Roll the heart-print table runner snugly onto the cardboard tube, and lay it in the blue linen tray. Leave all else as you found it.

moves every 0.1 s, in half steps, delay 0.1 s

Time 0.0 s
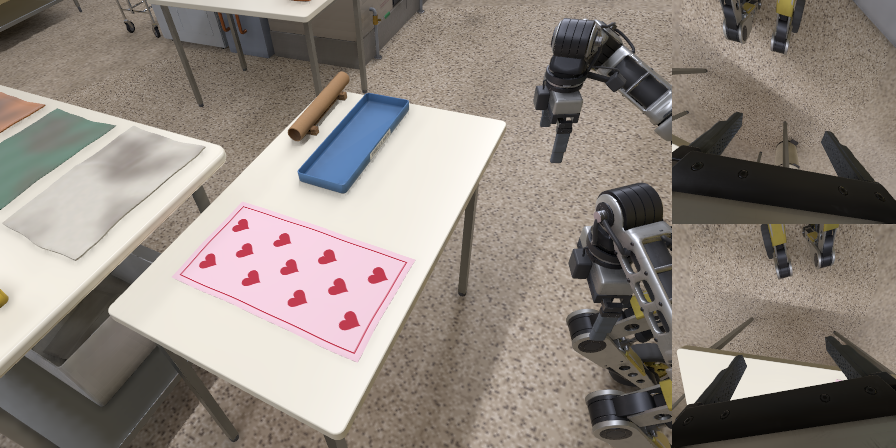C546 R586659449500600500489500401110e620637503 L578675362500600500489500401110e597653300

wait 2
R500502500e500498502 L500502500e500498498
Re500494504 Le500494496
Re499490506 Le501490494
Re501486508 Le501488494
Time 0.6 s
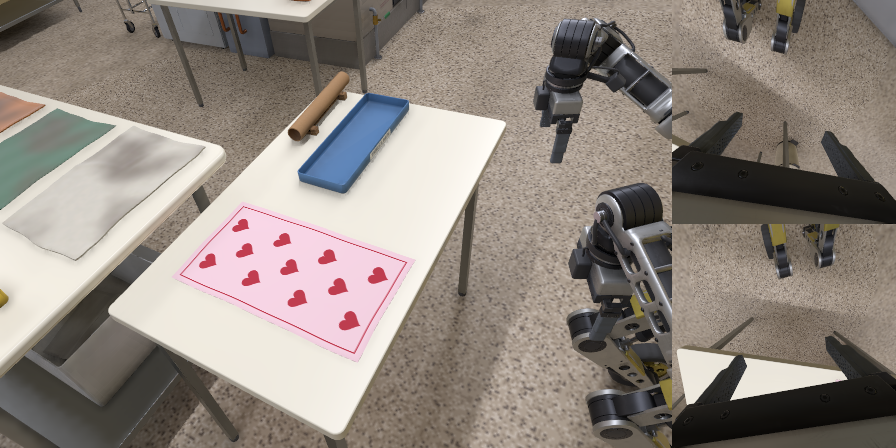C546 R586659449500600500489500401110e620636504 L578675362500600500489500401110e597652300

Re501484510 Le503486492
Re501484510 Le503484492
Re501482510 Le503482492
Re501480510 Le503480492
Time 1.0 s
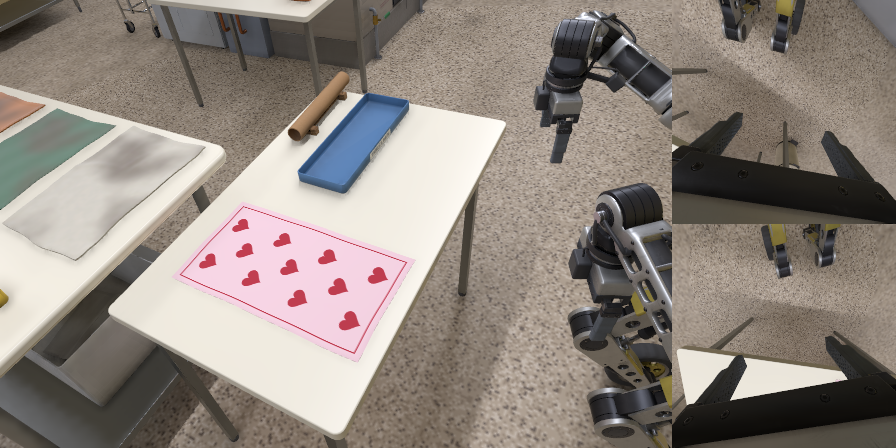C546 R586659449500600500489500401110e620633505 L578675362500600500489500401110e597649298

Re501480510 Le503480492
Re501480510 Le503480492
Re499480510 Le503480492
Re501476510 Le503478492
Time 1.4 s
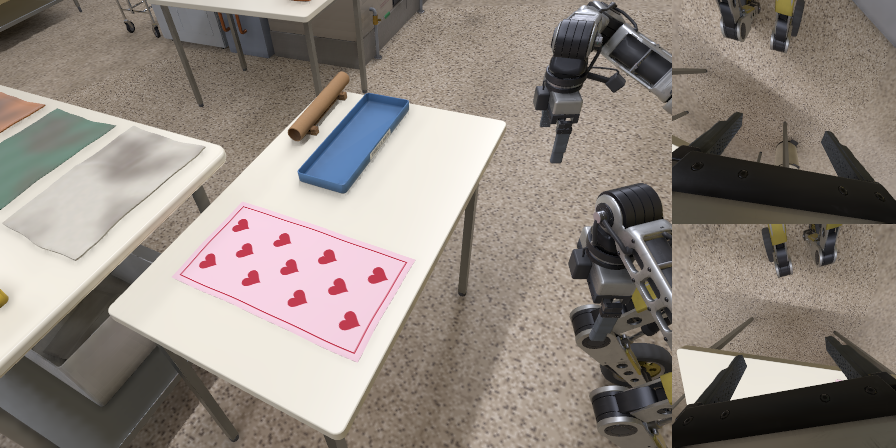C546 R586659449500600500489500401110e621628508 L578675362500600500489500401110e598644297

Re501476508 Le503476492
Re501476508 Le503476494
Re499478506 Le503478494
Re499482506 Le502482496
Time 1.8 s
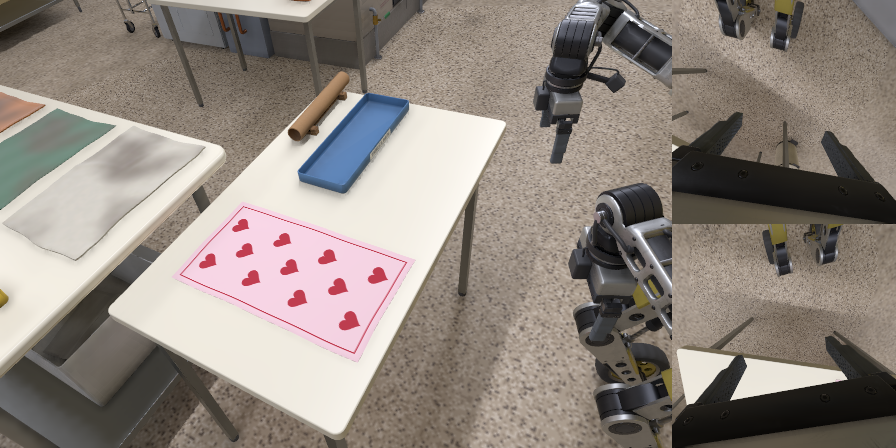C546 R586659449500600500489500401110e621623509 L578675362500600500489500401110e598639295

L500498500
R500498500e502490502 L500498500e502490498
Re502490502 Le502490498
hold
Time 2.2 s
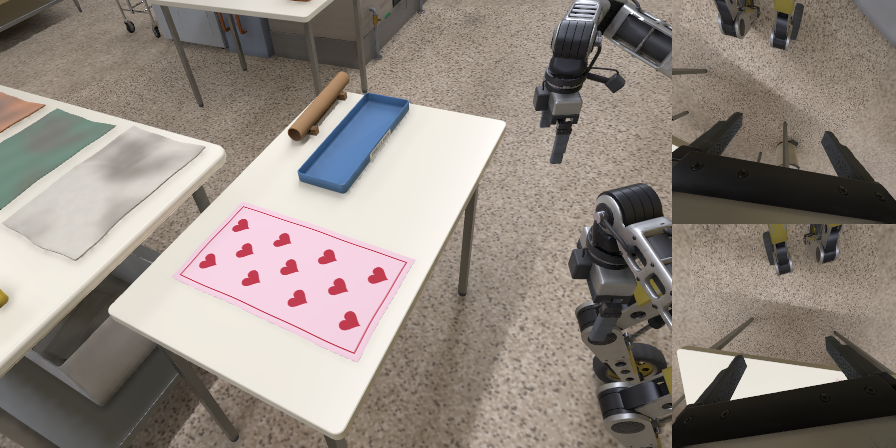C546 R586659449500600500489500401110e621620510 L578675362500600500489500401110e599636294

hold
hold
hold
B502500501
B510500504
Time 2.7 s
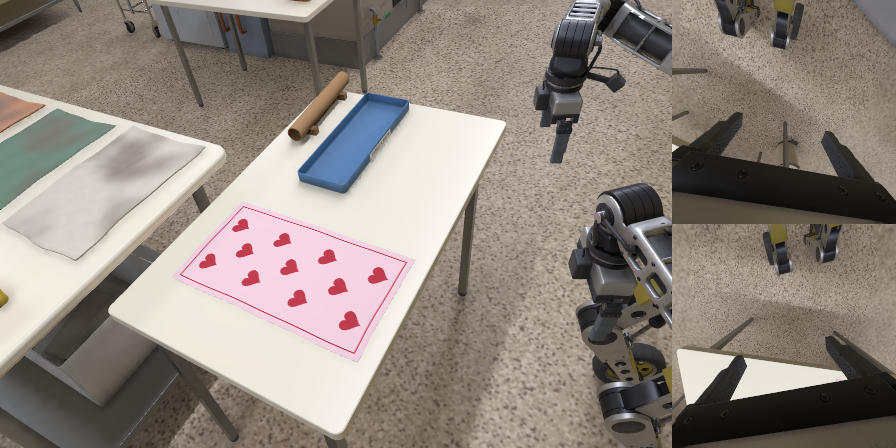C546 R586659449500600500489500401110e621620510 L578675362500600500489500401110e599636294

B523500508
B537500513
B549501517
B556501520
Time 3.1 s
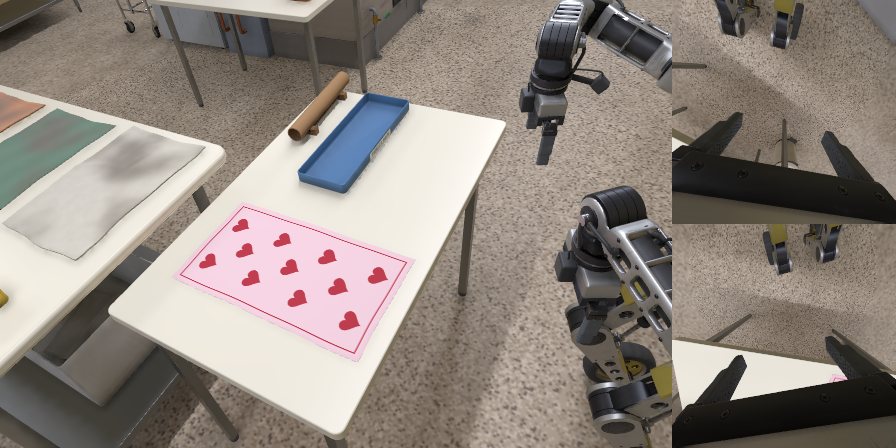C546 R576659448500600500491500400110e609620510 L571675361500600500492500400110e592636294

B559501521
B558501521
B553501520
B544501516
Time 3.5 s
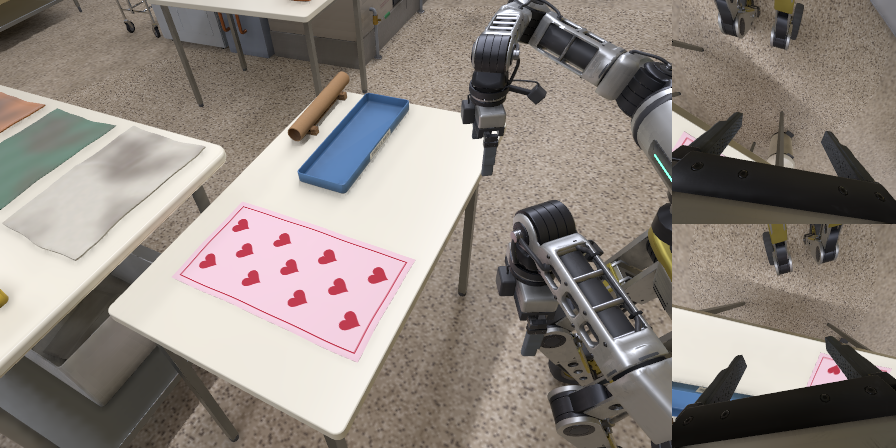C546 R547659444500600500498500400110e577620508 L547675356500600500498500400110e574636291

B532501512
B519500507
B508500501
B510500491
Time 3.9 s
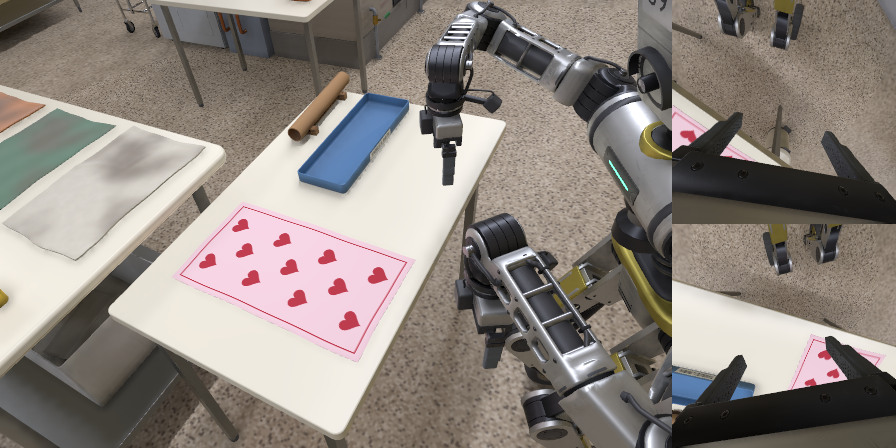C546 R530659440500600500502500400110e557620505 L534675352500600500502500400110e563636288

B523500481
B539499471
B550498463
L498500502 B557498457
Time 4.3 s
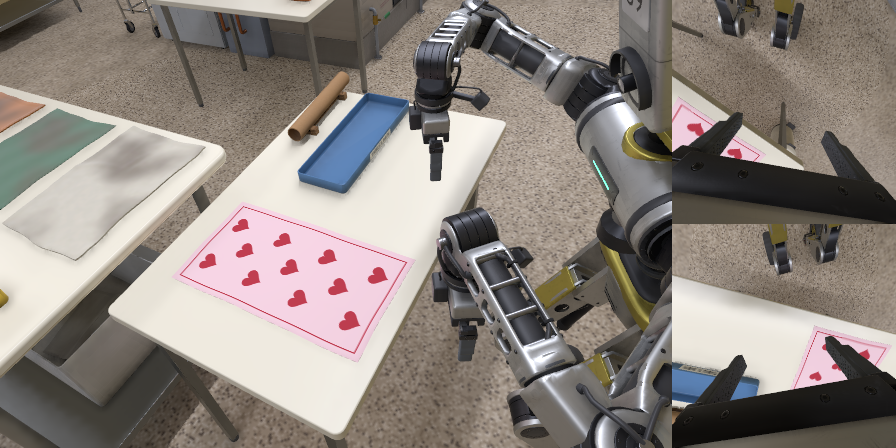C546 R523659445500600500496500400110e554620508 L523675357500600500497500400110e548636291

R500500502 B559498455
R500500502 B558498456
B553498461
B544498467
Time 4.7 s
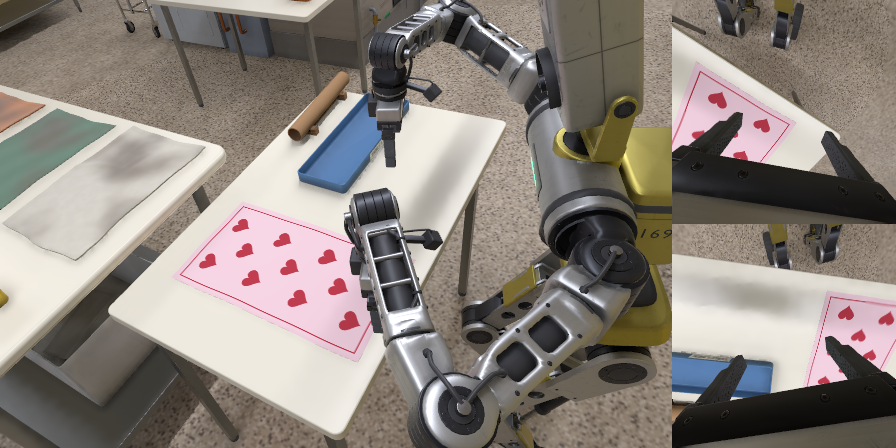C546 R505659459500600500483500401110e544620518 L492675372500600500483500401110e508636304

B531499476
B517500486
R502498496
hold
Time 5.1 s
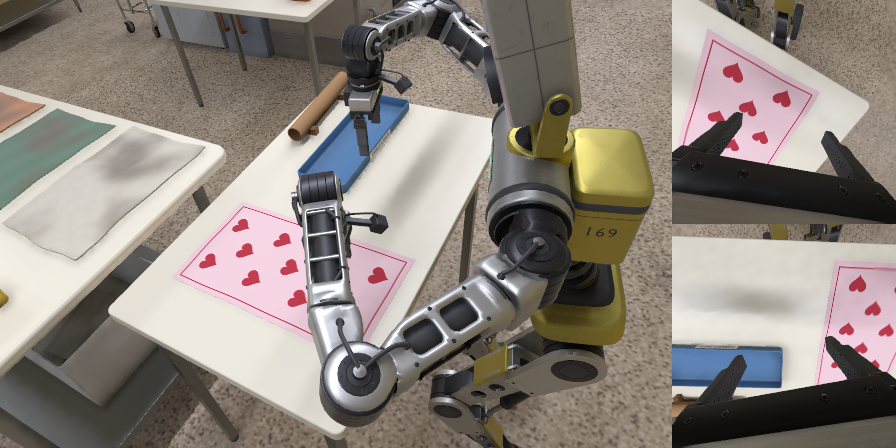C546 R495659469500600500476500403110e538620524 L475675383500600500476500403110e486636313

hold
hold
hold
hold
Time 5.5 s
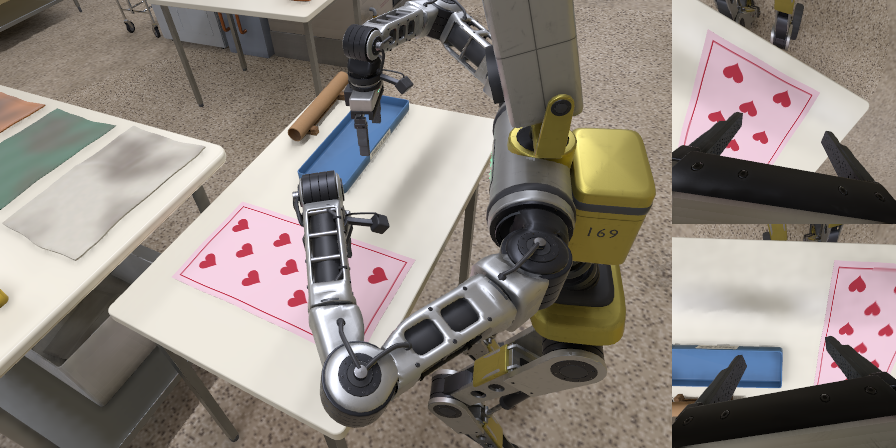C546 R495659468500600500476500403110e538620524 L476675383500600500476500403110e487636313

R497500510500504502500 L498500496500504500500
R494502520498510502500 L495500493500510500497
R491502527498514504500 L493500491500514500500
R491504535497516506496 L493500489500516500494
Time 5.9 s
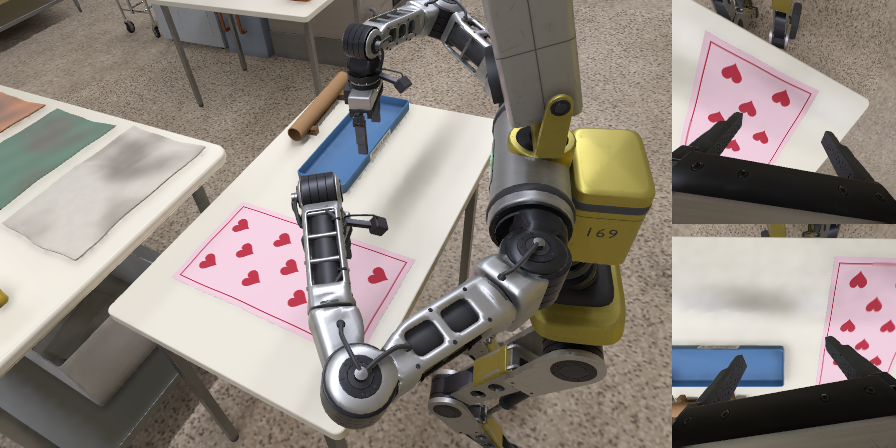C546 R494659470499600499472499404110e539620525 L475675382500600500472500404110e487636313

R488504543497518506500 L493500487500520500504
R485506549497522506497 L491500485500524500490
R485506555497526508500 L488502481500526500500
R482506561497528510500 L486502479500528500497
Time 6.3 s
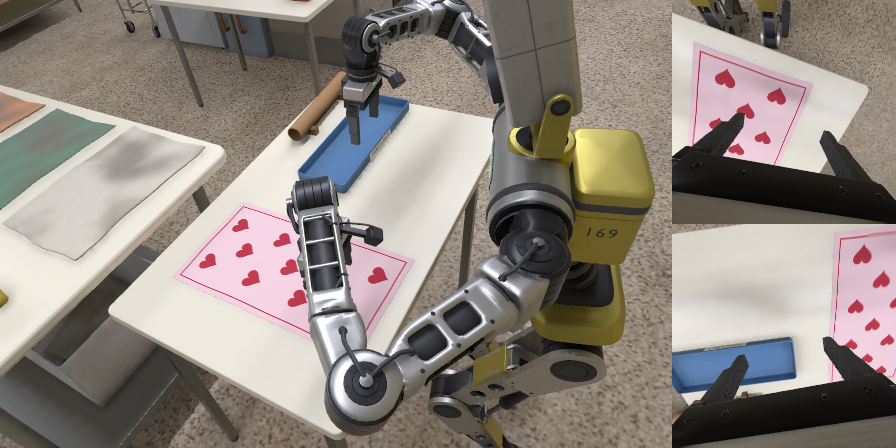C546 R492660479495600498459496409104e545623529 L474675379500600500458500409100e488636311

R482506563495528510500 L486500479500530500500
R482508565495528510496 L488500479500532500497
R482508565497530510500 L488502479500532500500
R482508563497530510500 L486502479500530500497
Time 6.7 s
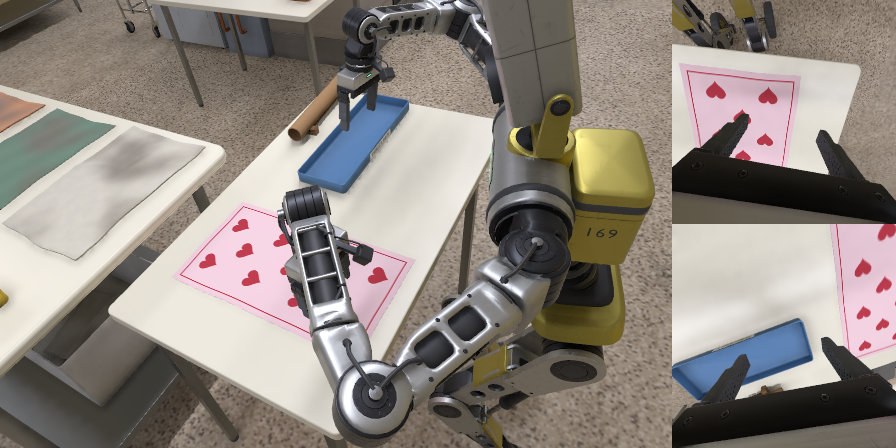C546 R488662493487599496441489420100e553627533 L471675375500600500438500421094e491637307

R482508563497530510500 L486502479500530500500
R482510565497530510496 L486502479500530502497
R482510563495528508500e524504506 L486504479498532502500
R482510563495528510500 L486504479498532500497
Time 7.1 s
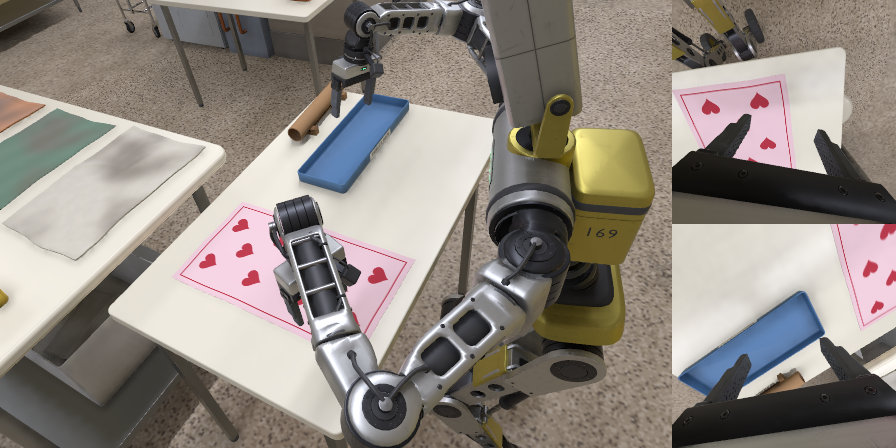C546 R484663507479598497425482436096e559630535 L468676370500600500422500438088e493638304

R480508564497530510500 L486504479500530500500
R482512565497530510496 L488504479500530500496
R482512565497528510500 L488504481500530500500
R482512565495530510500 L486504481500530500497
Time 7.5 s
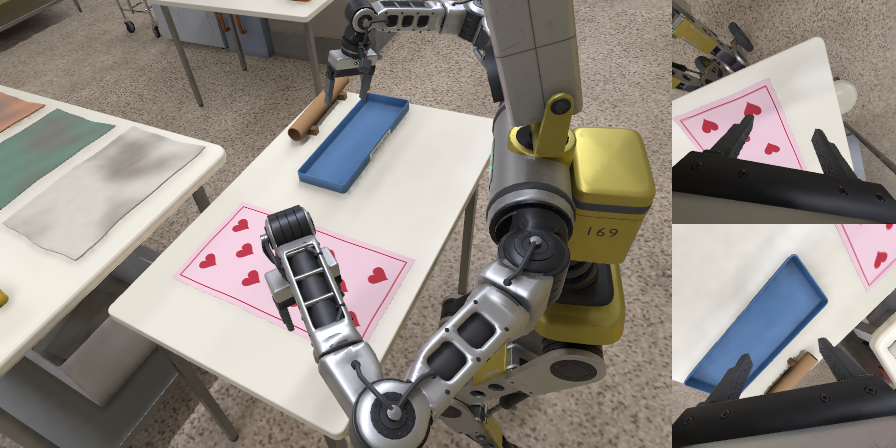C546 R479666521472596499414475455092e563631536 L465677365500600500409500458081e496639302

R480512562495530510500 L486506481500532500500
R482514563497528510496 L486508479500532500497
R484514563497528510500 L488508479500530500500
R482514563497530510500 L488508481500530500497
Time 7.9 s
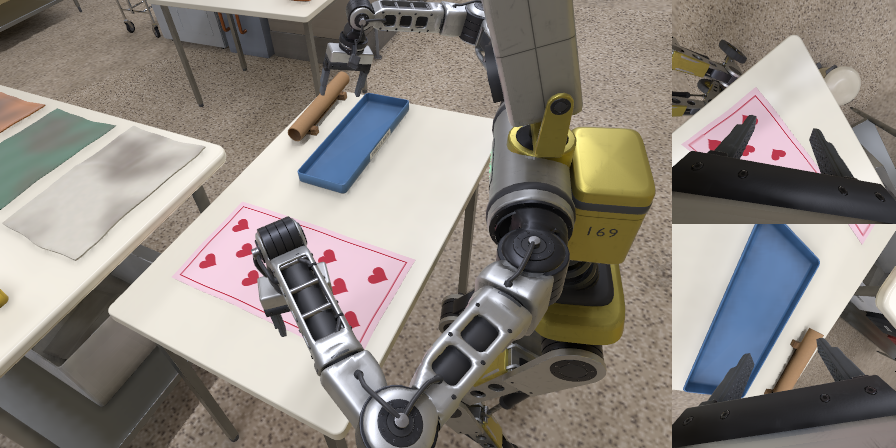C546 R475669535466594503409467475088e565633536 L462678361500600500402500481075e498639300

R482518565497530510500 L488508481500530502500
R482520565497530510496 L488508479500530502497
R482520563495530510500 L488510479500532500500
R482522561495528510500 L488514481500532500497
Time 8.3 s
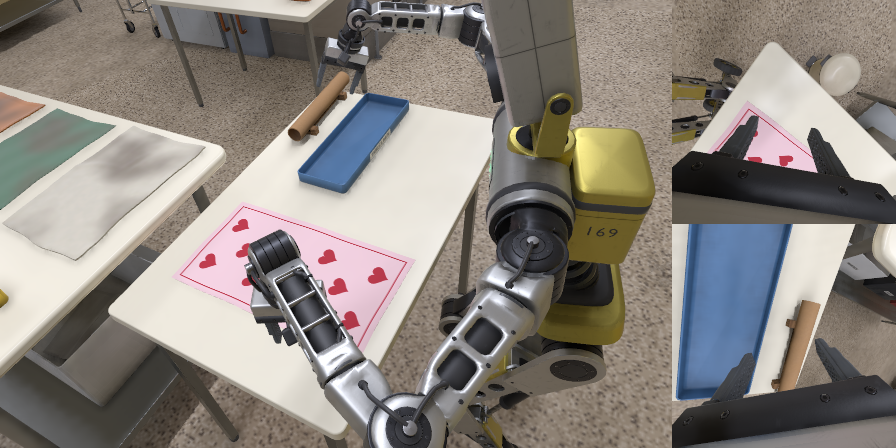C546 R471673549460591509408461498084e564634536 L459680356500600500400500504069e500640298

R482524559497528508500 L488516483500530500500
R483526557497528508496 L489514485500530500496
R483526551497526510500 L491514487498528500500
R486526543497524508500 L493514487498524500497
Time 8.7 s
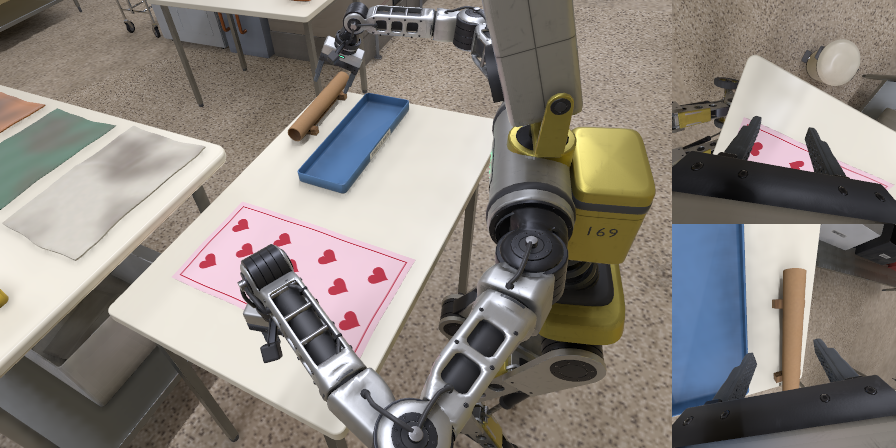C546 R467678562457589514413455519080e560636536 L456683352500600500404500528062e501641297

R490526537497520506500e486500497 L497514490500520500500e502504498
R491524529499518506496 L497512494500518500497e507496493
R492518523499514506500 L498510496500514500500
R494518518500510504500 L498508496500512500500
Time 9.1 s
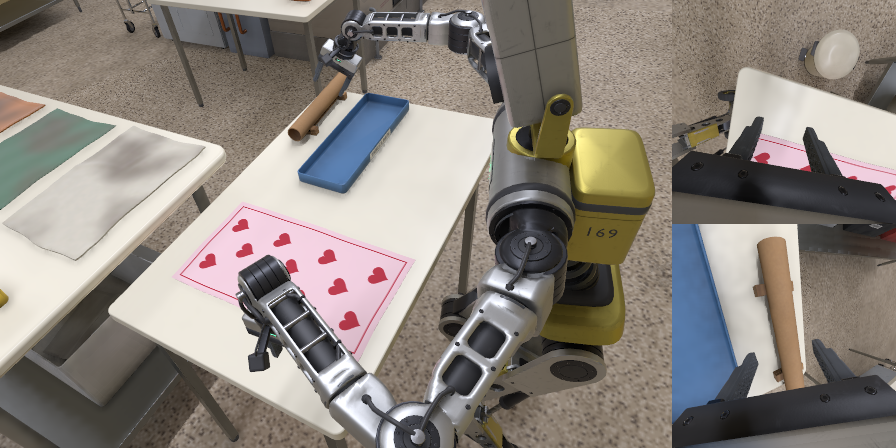C546 R465683571455587520419451533076e557637535 L455686350500600500410500543056e502641296

R497510508500506502500
hold
R500500500
hold
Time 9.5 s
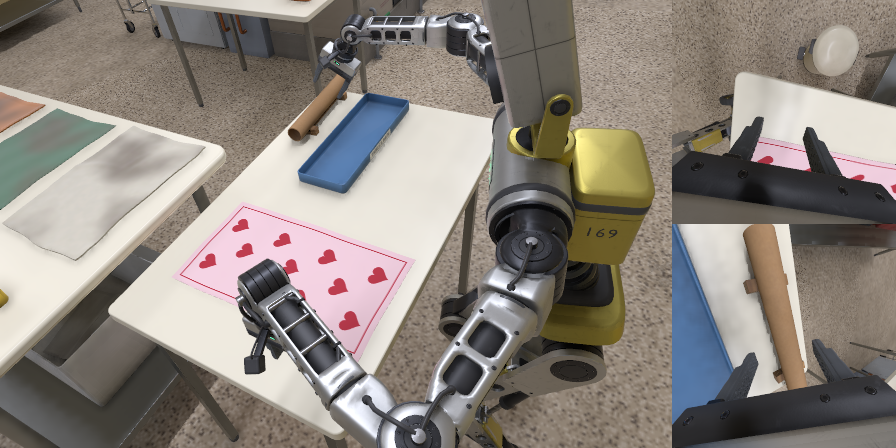C546 R464686573455587522422450537076e556638535 L455687350500600500412500548056e502641296

hold
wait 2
L502500500
hold
hold
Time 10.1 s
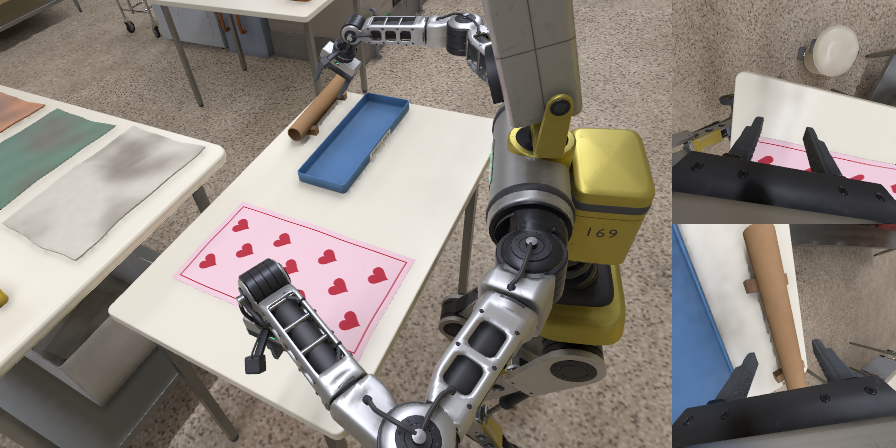C546 R464686573455587522422450537076e556638535 L455687350500600500412500548056e503641296

hold
R496506502
R492514503500500500503
R487522505
R487528507500500500492
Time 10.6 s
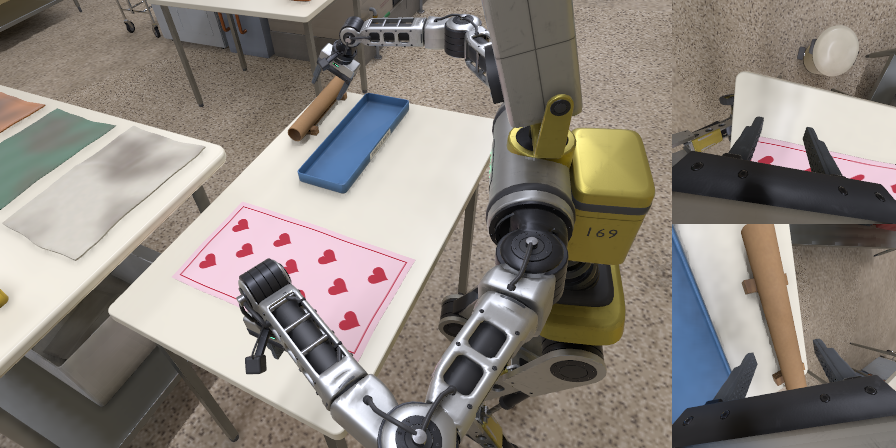C546 R463688573455587522422450537079e555638534 L455687350500600500412500548056e503641296

R483532506
R481536508500500500497
R479538510
R481538510
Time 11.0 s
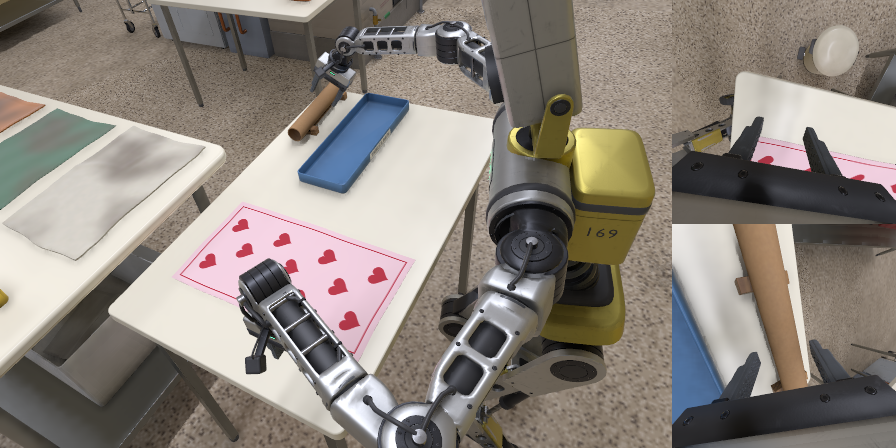C546 R459695575455587521422450537068e549641532 L455687350500600500412500548056e503641296

R483534506
R485528507500500500495
R489522505
R491516505
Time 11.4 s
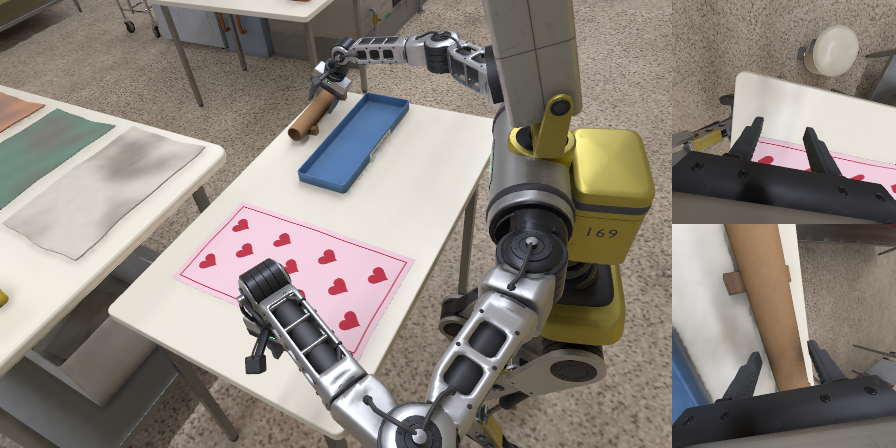C546 R455702577455587521422450537063e543645529 L455687350500600500412500548056e503641296

R496510504
hold
hold
hold
hold
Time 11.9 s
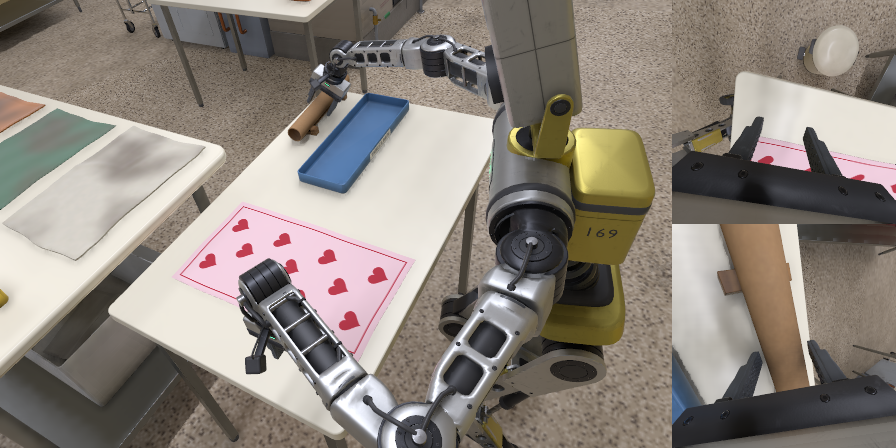C546 R455704577455587521422450537063e540646528 L455687350500600500412500548056e503641296

R500500500500500500495
hold
hold
R500500500500500500495
hold
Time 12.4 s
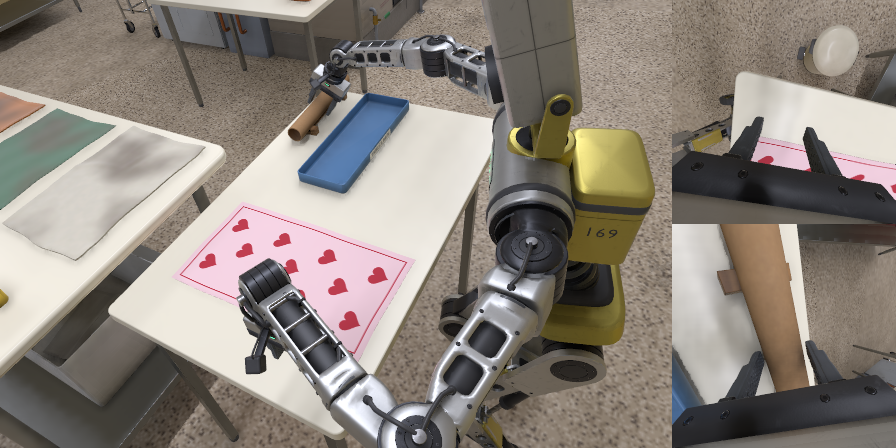C546 R455704577455587521422450537058e540646528 L455687350500600500412500548056e503641296

R500500500500500500495
hold
R500500500500500500495
hold
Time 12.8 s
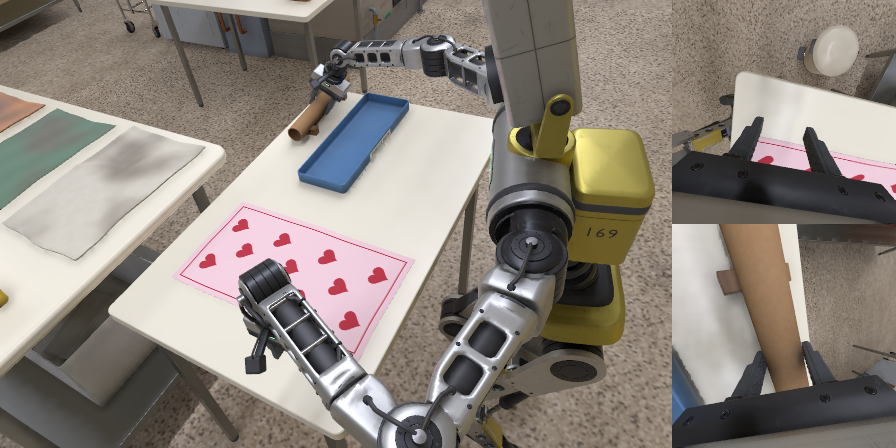C546 R454704577455587521422450537049e540646528 L455687350500600500412500548056e503641296

R500500500500500500495
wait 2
R500486500
R502472498498500498500
R503462494
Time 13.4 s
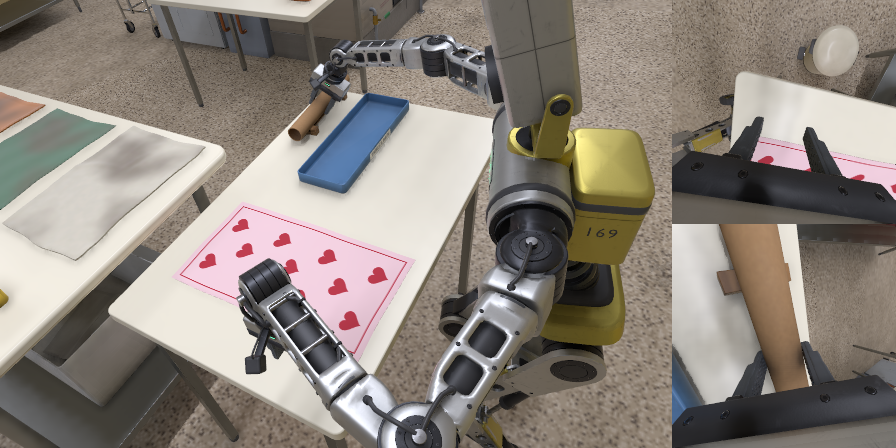C546 R454703577455587521422450537047e540646528 L455687350500600500412500548056e503641296

R505458490498500496500
R508452481498500496500
R509450469498502496500
R510454455498502496500
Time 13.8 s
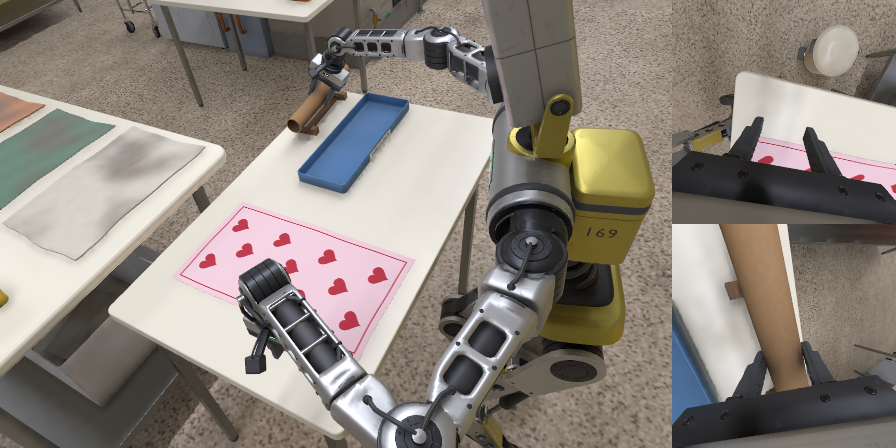C546 R456694575457588520420453538047e543641530 L455687350500600500412500548056e503641296

R512460439497500494500
R513468425495500493500
R512474415495500493500
R512480411497500494500
